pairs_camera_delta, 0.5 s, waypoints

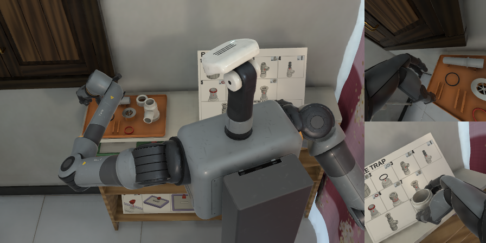R 338 -38 1613, -69 -5 72, 57 -64 51, 52, tips 17 14 123, 27 82 125, 6 83 124, -14 42 57. L -344 -65 1655, 6 66 75, 75 46 -47, 63, tips 17 -7 124, 27 -86 125, 6 -87 125, -13 -40 67. Base. Camera 1325, -6 -65 -75

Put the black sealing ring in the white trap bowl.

R: position x=-139 y=+26 z=+14 rotation rx=-0.9 ry=-10.6 rz=-12.3 grip=-14 thumb thumb_x=+4 thumb_y=+35 thumb_z=-10 index index_x=-1 index_y=-17 index_z=-2 middle middle_x=+0 middle_y=-22 middle_z=-5 ring ring_x=+0 ring_y=-1 ring_z=+1 | L: position x=+25 y=+12 z=+96 rotation rx=-0.8 ry=-13.3 rz=-15.0 grip=-3 thumb thumb_x=+0 thumb_y=-1 thumb_z=+0 index index_x=+0 index_y=+1 index_z=+0 middle middle_x=+0 middle_y=+1 middle_z=-1 ring ring_x=+0 ring_y=+0 ring_z=-1 | base forward=+0 left=+0 turn_left=+0.0
